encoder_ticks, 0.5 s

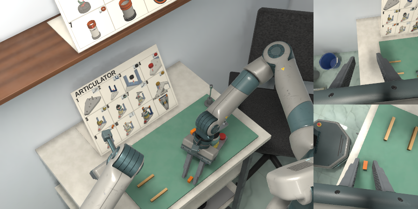R joints 102 51 -124 128 -92 45 -18, 466 -168 35, 0 38 -93, 100 0 0, 38. L joints 93 34 -62 120 -106 103 66, 615 117 343, 55 -12 -83, -22 -98 0, 60. Torso joints 710. Camera 38 586 1522, 39 -51 -77, -81 -59 -2
3209,2627,638,3501,996,2556,1848,38,3111,2432,1343,3409,841,3223,2804,60,710

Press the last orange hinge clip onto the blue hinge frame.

3217,2630,642,3504,1007,2562,1844,0,3111,2432,1343,3409,841,3223,2804,60,710
